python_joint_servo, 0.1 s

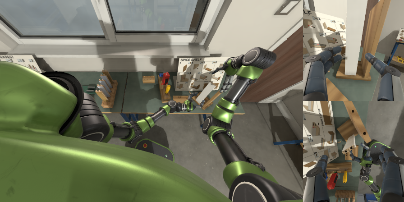R joints 2 36 105 20 -104 160, 642 -200 325, 0 0 -100, -87 -50 0, 126, tips 0 -75 146, 12 74 147, -12 73 147. L joints -29 7 76 99 -42 -12, 603 -162 144, 86 -52 2, -52 -86 0, 57, tips 0 37 145, 12 -37 146, -12 -37 146. Torso joints 584. Base. Camera 94 25 831, 43 19 -88, 40 -92 0
right.servo_j([0.029, 0.635, 1.829, 0.357, -1.824, 2.792])
right.gripper.move(0.126)
right.move_thumb(0.000, -0.075, 0.146)
right.move_index(0.012, 0.074, 0.147)
right.move_middle(-0.012, 0.073, 0.147)
left.servo_j([-0.514, 0.127, 1.322, 1.729, -0.739, -0.216])
left.gripper.move(0.057)
left.move_thumb(0.000, 0.037, 0.145)
left.move_index(0.012, -0.037, 0.146)
left.move_middle(-0.012, -0.037, 0.146)
torso.move(0.584)
base.move(0.000, 0.000, 0.000)

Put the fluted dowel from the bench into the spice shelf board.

right.servo_j([0.023, 0.639, 1.817, 0.345, -1.818, 2.718])
right.gripper.move(0.123)
right.move_thumb(0.000, -0.067, 0.146)
right.move_index(0.012, 0.066, 0.147)
right.move_middle(-0.012, 0.065, 0.147)
left.servo_j([-0.497, 0.108, 1.358, 1.677, -0.741, -0.208])
left.move_thumb(0.000, 0.038, 0.145)
left.move_index(0.012, -0.036, 0.146)
left.move_middle(-0.012, -0.036, 0.146)
